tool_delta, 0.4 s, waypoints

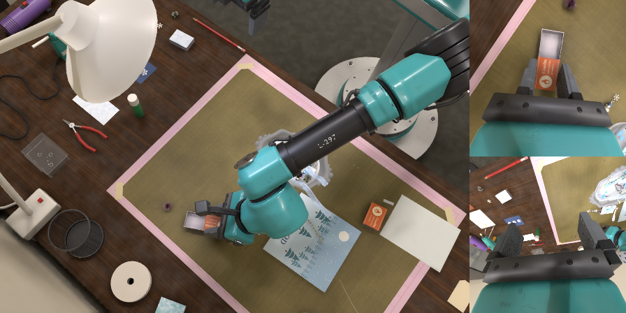R 4 639 550, 0 100 0, 70 0 -71, 94. L -39 871 189, -62 78 5, 19 9 98, 36. Camera 899, 0 93 36, 100 0 0

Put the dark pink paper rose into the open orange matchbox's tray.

R500500500 L501548496489501513494
